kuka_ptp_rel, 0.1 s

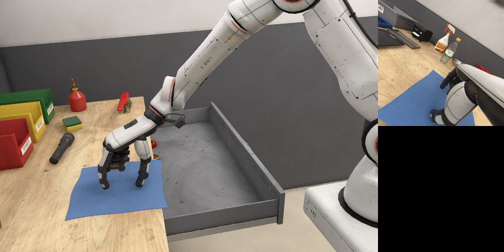R joints 41 30 104 64 46 -120, 637 -281 184, 20 11 -97, 97 15 21, 45, tips 21 20 177, 22 112 178, 9 62 106, -14 57 94, -30 56 84. Torso joints 540. Camera 560 478 669, -15 -90 -40, -98 18 -6

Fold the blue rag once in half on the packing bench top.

PTP_REL {A1 0.08, A2 -0.08, A3 0.15, A4 0.03, A5 0.05, A6 -0.15}
GRIP(50.4)
